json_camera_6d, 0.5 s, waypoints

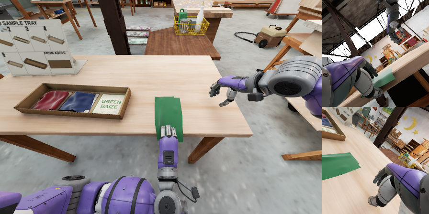R 238 -34 452, -3 56 83, -39 -77 50, 40, tips 15 19 124, 21 74 126, 4 74 126, -13 75 122. L 39 121 452, 1 -21 98, -1 98 21, 37, tips 15 -22 125, 21 -73 126, 4 -74 126, -12 -75 122. Base. Camera 1274, 0 -62 -79
{"right": {"position": [0.238, -0.034, 0.452], "rotation": [-0.920, 0.307, -0.243, -0.390, -0.770, 0.504], "gripper": 0.040, "thumb": [0.015, 0.019, 0.124], "index": [0.021, 0.074, 0.126], "middle": [0.004, 0.074, 0.126], "ring": [-0.013, 0.075, 0.122]}, "left": {"position": [0.039, 0.121, 0.452], "rotation": [1.000, 0.014, -0.010, -0.012, 0.979, 0.205], "gripper": 0.037, "thumb": [0.015, -0.022, 0.125], "index": [0.021, -0.073, 0.126], "middle": [0.004, -0.074, 0.126], "ring": [-0.012, -0.075, 0.122]}, "base": [0.000, 0.000, 0.000]}

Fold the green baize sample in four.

{"right": {"position": [0.238, -0.034, 0.452], "rotation": [-0.920, 0.307, -0.243, -0.390, -0.770, 0.504], "gripper": 0.040, "thumb": [0.015, 0.020, 0.124], "index": [0.021, 0.074, 0.126], "middle": [0.004, 0.074, 0.126], "ring": [-0.013, 0.075, 0.122]}, "left": {"position": [0.038, 0.124, 0.444], "rotation": [1.000, 0.014, -0.010, -0.012, 0.979, 0.205], "gripper": 0.017, "thumb": [0.015, -0.033, 0.125], "index": [0.021, -0.062, 0.126], "middle": [0.004, -0.064, 0.126], "ring": [-0.012, -0.065, 0.122]}, "base": [0.000, 0.000, 0.000]}
